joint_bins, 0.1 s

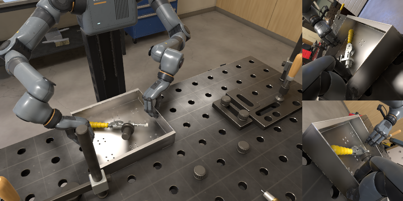R joints 29 60 -20 84 98 -73 -87, 611 -345 41, 33 1 -95, -2 100 1, 0, tips 16 42 123, 24 54 126, 6 55 126, -13 55 122. L joints 42 22 -41 93 56 -65 -43, 606 -47 43, 33 -2 -94, 0 100 -2, 0, tips 16 -42 122, 24 -55 126, 6 -56 125, -13 -56 122. Torso joints 655. Camera 1157 -381 691, -64 37 -67, 50 87 0

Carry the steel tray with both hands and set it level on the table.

128 128 128 128 128 128 128 0 126 114 134 129 138 132 128 133 130 128 130 130 128 128 128 129 128 127 128 0 126 141 134 129 118 132 128 123 130 128 126 130 128
